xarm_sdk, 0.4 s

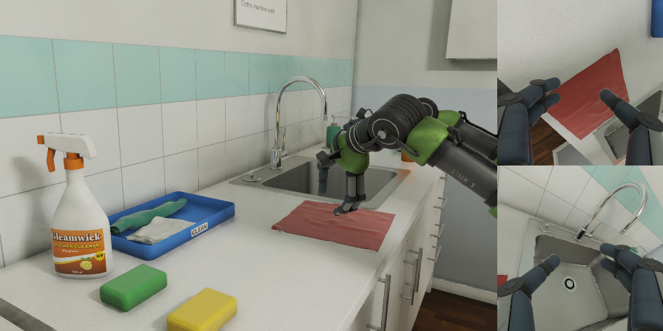R 723 -202 189, 88 -42 -21, -21 -75 62, 53, tips 0 -36 146, 12 34 147, -12 35 147. L 619 139 117, 33 -18 -93, 81 -44 38, 53, tips 0 36 145, 12 -34 147, -12 -34 147. Base. Camera 331 908 381, 53 -81 -24, -84 -55 1
right.set_servo_cartesian([723.4, -201.5, 189.1, 108.5, -48.9, 50.4])
right.set_gripper_position(360)
right.move_thumb(0.0, -35.7, 145.6)
right.move_index(11.5, 34.5, 146.7)
right.move_middle(-11.5, 34.9, 146.7)
left.set_servo_cartesian([618.6, 139.4, 116.9, 157.7, 0.0, 61.5])
left.set_gripper_position(357)
left.move_thumb(0.0, 35.6, 145.4)
left.move_index(11.5, -34.5, 146.7)
left.move_middle(-11.5, -34.4, 146.6)
base.move(0.0, 0.0, 0.0)

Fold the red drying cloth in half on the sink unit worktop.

right.set_servo_cartesian([661.8, -211.2, 124.9, 164.3, -50.8, -16.0])
right.set_gripper_position(363)
right.move_thumb(0.0, -36.3, 145.6)
right.move_index(11.5, 34.7, 146.8)
right.move_middle(-11.5, 35.3, 146.8)
left.set_servo_cartesian([589.7, 133.2, 103.0, 157.7, 0.0, 62.0])
left.set_gripper_position(360)
left.move_thumb(0.0, 35.5, 145.4)
left.move_index(11.5, -34.8, 146.7)
left.move_middle(-11.5, -34.8, 146.7)
base.move(-0.1, -0.1, 0.0)
